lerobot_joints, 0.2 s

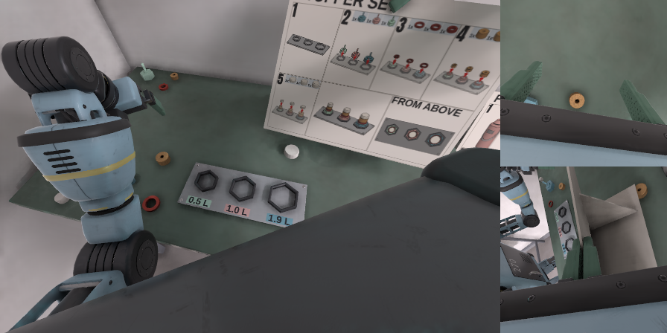R joints 137 70 -91 71 -42 96 -28, 507 -430 312, 12 74 -67, 68 -55 -49, 3. L joints 68 -13 -8 99 -5 -114 11, 603 109 120, 46 -12 -88, -3 -99 12, 110. Torso joints 413. Base. Camera 177 -25 456, 51 -18 -84, -34 -94 0
{"right_j1.pos": 137.2, "right_j2.pos": 70.3, "right_j3.pos": -91.3, "right_j4.pos": 70.9, "right_j5.pos": -41.6, "right_j6.pos": 96.3, "right_j7.pos": -27.9, "right_grip.pos": 2, "left_j1.pos": 68.0, "left_j2.pos": -13.5, "left_j3.pos": -7.8, "left_j4.pos": 99.5, "left_j5.pos": -4.7, "left_j6.pos": -114.3, "left_j7.pos": 10.6, "left_grip.pos": 100, "t1.pos": 413.4, "forward.pos": 0.0, "left.pos": 0.0, "turn_left.pos": 0.0}

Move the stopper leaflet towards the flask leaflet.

{"right_j1.pos": 137.2, "right_j2.pos": 70.1, "right_j3.pos": -91.3, "right_j4.pos": 70.7, "right_j5.pos": -41.4, "right_j6.pos": 96.5, "right_j7.pos": -27.7, "right_grip.pos": 0, "left_j1.pos": 67.9, "left_j2.pos": -13.4, "left_j3.pos": -7.8, "left_j4.pos": 99.5, "left_j5.pos": -4.7, "left_j6.pos": -114.2, "left_j7.pos": 10.6, "left_grip.pos": 100, "t1.pos": 413.5, "forward.pos": -12.4, "left.pos": -28.7, "turn_left.pos": -2.4}
